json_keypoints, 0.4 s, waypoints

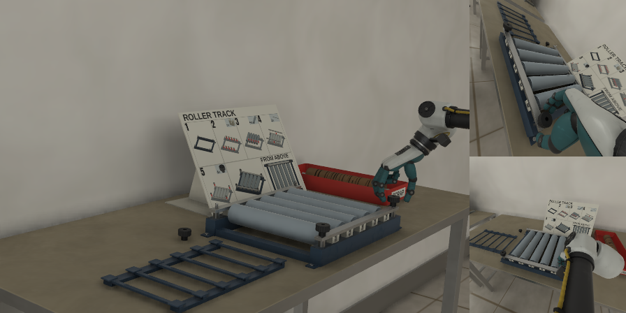R 415 -597 93, 0 0 -100, 91 42 -1, 47, tips 15 16 124, 24 78 125, 6 78 125, -10 40 66, -21 39 59. Base. Camera 90 1221 532, 39 -90 -19, -91 -40 5
{"arm": {"points": [415.4, -596.4, 212.5, 384.3, -610.8, 92.7, 445.4, -582.7, 92.4], "thumb": [14.7, 15.7, 124.0], "index": [24.1, 77.8, 125.4], "middle": [6.4, 78.0, 125.3], "ring": [-9.8, 40.4, 66.1], "little": [-21.4, 39.5, 59.4]}, "base": [0.0, 0.0, 0.000]}

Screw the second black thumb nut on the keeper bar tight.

{"arm": {"points": [416.7, -596.1, 212.5, 394.6, -621.3, 92.5, 438.8, -570.6, 92.6], "thumb": [14.6, 15.9, 124.0], "index": [24.1, 77.6, 125.4], "middle": [6.4, 77.8, 125.2], "ring": [-9.8, 40.4, 66.2], "little": [-21.7, 40.2, 57.8]}, "base": [0.0, 0.1, 0.000]}
